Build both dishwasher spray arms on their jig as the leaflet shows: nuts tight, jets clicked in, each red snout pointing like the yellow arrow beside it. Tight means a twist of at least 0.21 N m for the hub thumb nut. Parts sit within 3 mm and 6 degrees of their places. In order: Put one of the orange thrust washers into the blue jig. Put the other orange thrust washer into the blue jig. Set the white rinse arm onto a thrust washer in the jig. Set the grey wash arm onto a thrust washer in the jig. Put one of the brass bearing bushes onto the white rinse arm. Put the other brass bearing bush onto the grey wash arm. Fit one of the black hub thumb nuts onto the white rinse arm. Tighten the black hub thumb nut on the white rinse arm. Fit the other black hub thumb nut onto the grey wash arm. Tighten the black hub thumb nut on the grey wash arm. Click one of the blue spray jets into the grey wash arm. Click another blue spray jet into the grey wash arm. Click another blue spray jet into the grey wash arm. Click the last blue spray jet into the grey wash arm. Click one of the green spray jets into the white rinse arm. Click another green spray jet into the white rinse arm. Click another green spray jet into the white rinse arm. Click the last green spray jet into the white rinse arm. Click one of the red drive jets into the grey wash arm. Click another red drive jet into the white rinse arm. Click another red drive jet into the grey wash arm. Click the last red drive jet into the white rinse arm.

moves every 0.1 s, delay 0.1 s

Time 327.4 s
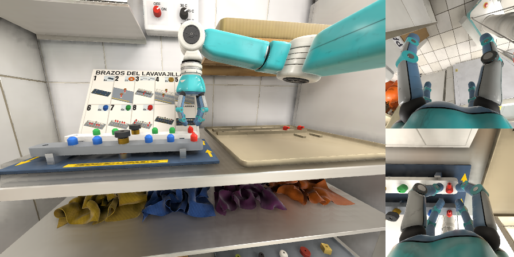C512 R503515346500600499579500438036t500475623i524500623m500525623r475500623e574475339 L403501225500600501583500557126t500573623i573500623m500427623r427500623e381454156 E466512

hold
R500499499
Re495514501
Re492525501
Re492526500
Re491524499
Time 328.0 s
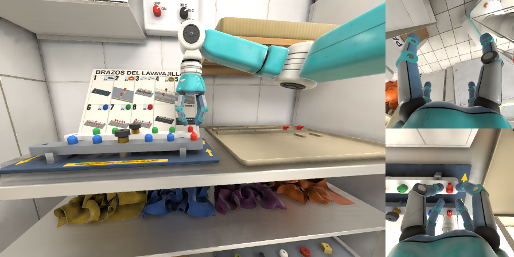C512 R503514346500600499579500438036t500475623i524500623m500525623r475500623e572483339 L403501225500600501583500556126t500573623i573500623m500427623r427500623e381454156 E466512

Re490525498
Re491519498
hold
hold
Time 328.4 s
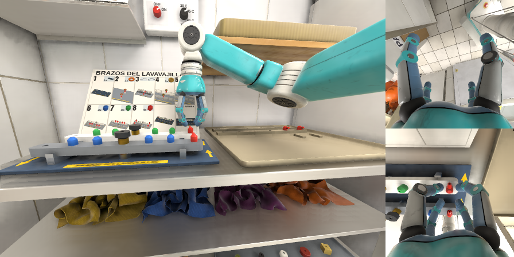C512 R503515345499600499579500438036t500475623i524500623m500525623r475500623e569491338 L403502225500600501582500557126t500573623i573500623m500427623r427500623e381454156 E466512

R501497500501501500500
R506495500504504500500e508491501
R513493499508509499500e517483501
R524495497510517498500e529476499
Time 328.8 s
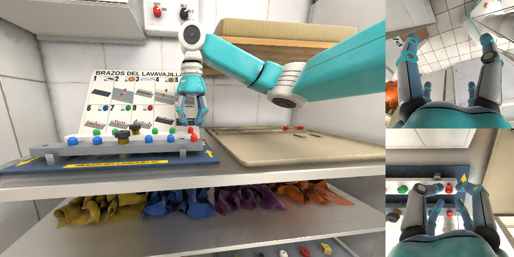C512 R505514346500600503576502435036t500475623i524500623m500525623r475500623e572487339 L403502225500600500583500556126t500573623i573500623m500427623r427500623e381454156 E466512

R534499495510524497500e537469496
R541503495509529497500e539469493
R545507496509532498500e541471490
R545508499508533500500e540480486
